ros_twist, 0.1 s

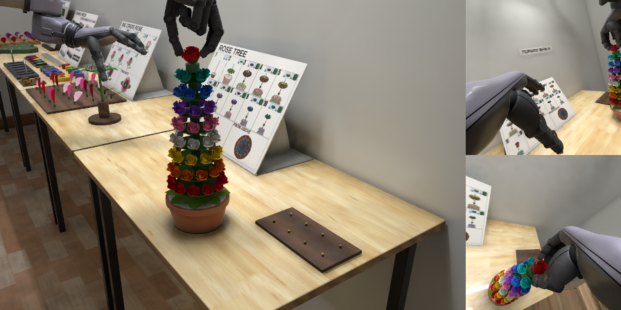R 487 -366 347, 0 0 -100, 78 -63 0, 29, tips 14 20 124, 22 64 126, 5 64 125, -12 43 56, -28 40 51. L 497 34 258, 31 -59 -75, -76 32 -56, 96, tips 15 12 123, 26 -105 124, 5 -106 125, -16 -106 122, -40 -102 103. Base. Camera 118 -1032 468, 52 76 -39, 83 -56 0

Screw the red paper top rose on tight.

right_twist: {linear: {x: -0.001, y: 0.000, z: 0.007}, angular: {x: 0.00, y: 0.00, z: 0.00}}
right_gripper: {position: 0.030}
right_thumb: {thumb_x: -0.005, thumb_y: -0.020, thumb_z: 0.000}
right_index: {index_x: 0.000, index_y: 0.016, index_z: 0.000}
right_middle: {middle_x: 0.000, middle_y: 0.011, middle_z: 0.000}
right_ring: {ring_x: 0.000, ring_y: 0.000, ring_z: 0.000}
right_little: {little_x: 0.000, little_y: 0.000, little_z: 0.000}
left_twist: {linear: {x: 0.000, y: 0.000, z: 0.000}, angular: {x: 0.00, y: 0.00, z: 0.00}}
left_gripper: {position: 0.096}
left_thumb: {thumb_x: 0.000, thumb_y: 0.000, thumb_z: 0.000}
left_index: {index_x: 0.000, index_y: 0.000, index_z: 0.000}
left_middle: {middle_x: 0.000, middle_y: 0.000, middle_z: 0.000}
left_ring: {ring_x: 0.000, ring_y: 0.000, ring_z: 0.000}
left_little: {little_x: 0.000, little_y: 0.000, little_z: 0.000}
cmd_vel: {linear: {x: 0.000, y: 0.000}, angular: {z: 0.00}}
